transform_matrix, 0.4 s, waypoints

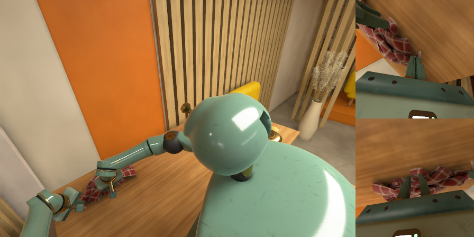R 681 14 803, 37 -10 -92, 25 97 0, 22. L 722 146 811, 29 -46 -84, -7 87 -49, 2. Base. Camera 76 249 1477, 51 -70 -50, -83 -56 -6
right matrix: -0.892 0.252 0.374 0.681 0.232 0.968 -0.098 0.014 -0.387 -0.001 -0.922 0.803; gripper: 0.022
left matrix: -0.955 -0.072 0.287 0.722 -0.203 0.867 -0.456 0.146 -0.216 -0.494 -0.842 0.811; gripper: 0.002
base: 0.000 0.000 0.000

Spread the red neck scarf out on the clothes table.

right matrix: -0.903 0.253 0.346 0.688 0.236 0.968 -0.092 0.013 -0.358 -0.001 -0.934 0.782
left matrix: -0.955 -0.072 0.288 0.722 -0.203 0.866 -0.456 0.146 -0.216 -0.494 -0.842 0.812; gripper: 0.000
